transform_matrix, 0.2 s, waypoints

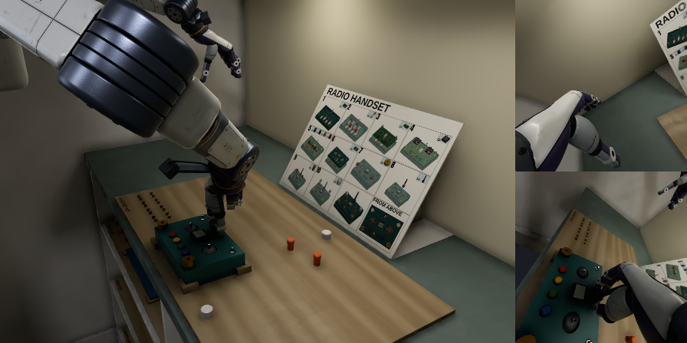R 389 -272 67, 0 0 -100, 38 93 0, 20, tips 14 28 124, 24 62 125, 6 63 125, -10 42 56, -22 42 51. L 664 167 269, 0 0 -100, -100 1 0, 96, tips 15 12 123, 21 -106 124, 4 -106 125, -13 -106 122, -28 -104 102. Base. Camera 21 -934 509, 53 75 -39, 82 -58 0
right matrix: -0.926 0.379 0.004 0.389 0.379 0.926 -0.005 -0.272 -0.005 -0.003 -1.000 0.067; gripper: 0.020; thumb: 0.014 0.028 0.124; index: 0.024 0.062 0.125; middle: 0.006 0.063 0.125; ring: -0.010 0.042 0.056; little: -0.022 0.042 0.051
left matrix: -0.009 -1.000 0.003 0.664 -1.000 0.009 0.002 0.167 -0.002 -0.003 -1.000 0.269; gripper: 0.096; thumb: 0.015 0.012 0.123; index: 0.021 -0.106 0.124; middle: 0.004 -0.106 0.125; ring: -0.013 -0.106 0.122; little: -0.028 -0.104 0.102
base: 0.000 0.000 0.000

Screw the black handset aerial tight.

right matrix: -1.000 0.013 0.005 0.390 0.013 1.000 -0.003 -0.271 -0.005 -0.003 -1.000 0.067; gripper: 0.022; thumb: 0.015 0.028 0.124; index: 0.024 0.065 0.125; middle: 0.006 0.065 0.125; ring: -0.010 0.042 0.059; little: -0.022 0.040 0.055
left matrix: -0.009 -1.000 0.003 0.664 -1.000 0.009 0.002 0.167 -0.002 -0.003 -1.000 0.268
